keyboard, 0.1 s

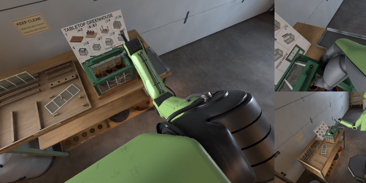R -77 554 568, -64 72 27, 67 35 66, 21, tips 15 29 125, 21 65 126, 4 65 126, -12 65 122. Base. Camera 755, 0 87 49, 100 0 0

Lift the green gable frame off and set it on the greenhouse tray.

> x12
